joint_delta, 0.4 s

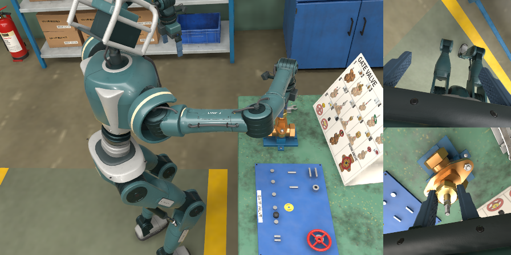R joints 102 49 -106 86 -81 84 -83, 519 -290 144, 0 0 -100, 88 48 0, 32. L joints 111 48 -79 126 -63 102 -98, 314 160 287, 0 0 -100, 0 -100 0, 110. Torso joints 373. Base. Camera -250 -1054 1196, 31 62 -72, 84 -53 -9

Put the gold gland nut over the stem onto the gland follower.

R511495481497509490996469 L499501500501499499499500 B500500500
